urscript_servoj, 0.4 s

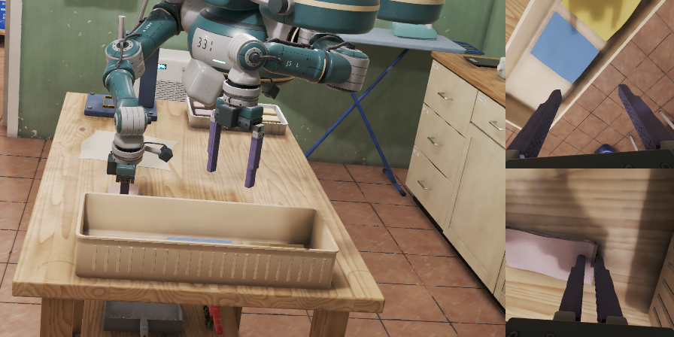R joints 66 -2 -96 52 -103 85 -76, 335 -39 17, -16 -16 -97, 72 66 -22, 12. L joints 93 51 -85 81 91 -98 30, 393 282 227, 0 0 -100, 0 100 0, 80. Torso joints 653. Camera 1497 1075 752, -78 -52 -35, -60 79 14
servoj([1.1566, -0.0321, -1.6704, 0.9012, -1.8047, 1.4749, -1.3247]) # right
rq_move(216) # right
servoj([1.6292, 0.8921, -1.4874, 1.4148, 1.5875, -1.7037, 0.5256]) # left
rq_move(0) # left
set_torso([0.653])

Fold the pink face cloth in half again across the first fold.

servoj([1.1543, -0.0303, -1.6735, 0.9064, -1.7982, 1.4907, -1.3212]) # right
rq_move(242) # right
servoj([1.6296, 0.8949, -1.4872, 1.4192, 1.5885, -1.7051, 0.5271]) # left
